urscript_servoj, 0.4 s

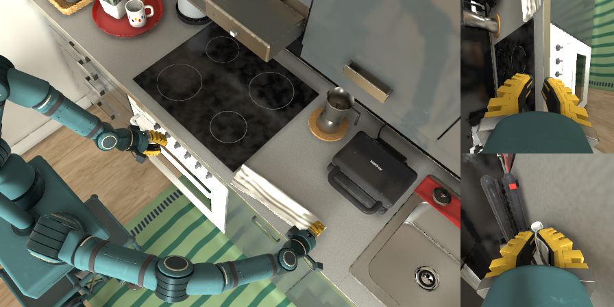R joints -115 -61 -142 55 42 22 165, 668 -677 935, 92 -3 -38, -38 1 -92, 1. L joints -54 35 -17 128 33 -22 71, 479 -129 1028, 67 -38 -64, -64 16 -75, 19. Torso joints 98. Camera 170 -710 2226, 34 30 -89, 71 -71 3
servoj([-2.0111, -1.0583, -2.4781, 0.9550, 0.7275, 0.3910, 2.8810]) # right
rq_move(253) # right
servoj([-0.9475, 0.6082, -0.2911, 2.2282, 0.5796, -0.3833, 1.2377]) # left
rq_move(200) # left
set_torso([0.098])

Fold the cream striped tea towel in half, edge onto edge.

rq_move(205) # left
